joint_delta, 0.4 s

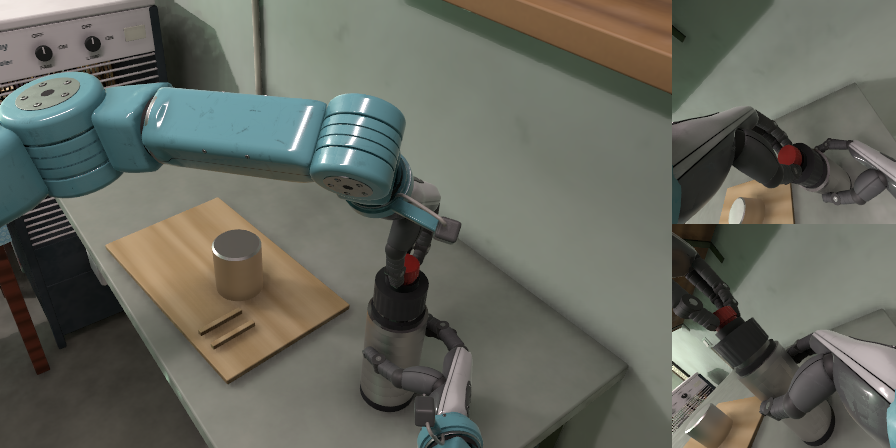R joints 44 9 -35 73 79 -28 32, 622 47 104, 1 98 -17, 100 -1 1, 64, tips 15 9 124, 21 88 126, 5 88 125. L joints 107 10 -86 72 60 -91 80, 624 52 223, 0 -2 -100, -94 -34 0, 27, tips 15 -25 124, 21 -67 125, 4 -67 125. Torso joints 291. Camera 217 -274 673, 54 58 -61, 75 -65 4

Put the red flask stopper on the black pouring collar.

R500500500499501500498485t503538492i499476497m500486498 L488542516542508565392485t501481495i499513496m501505498
